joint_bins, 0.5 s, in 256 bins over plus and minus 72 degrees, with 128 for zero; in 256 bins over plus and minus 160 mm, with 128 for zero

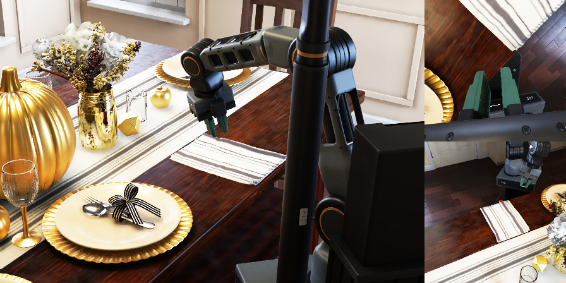R joints -29 14 98 -17 70 26, 464 170 920, 12 -24 -96, 16 -95 26, 18. Torso joints 335. Camera -1000 560 1620, 87 -23 -44, -24 -97 3

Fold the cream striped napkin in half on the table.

127 117 142 128 125 130 48 128
